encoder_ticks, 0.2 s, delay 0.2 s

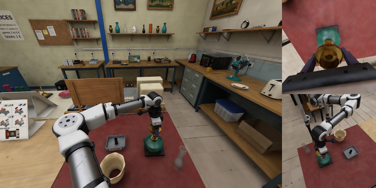R joints -40 99 87 110 -102 -85 -159, 690 -147 1001, 0 -9 -100, 100 -2 0, 77. Torso joints 681. Base. Camera 260 -10 1499, 87 -10 -49, -11 -99 0
1596,3176,3041,3296,893,1086,237,77,681,0,0,2048

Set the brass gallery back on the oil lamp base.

1596,3175,3043,3298,896,1087,236,67,681,0,0,2048
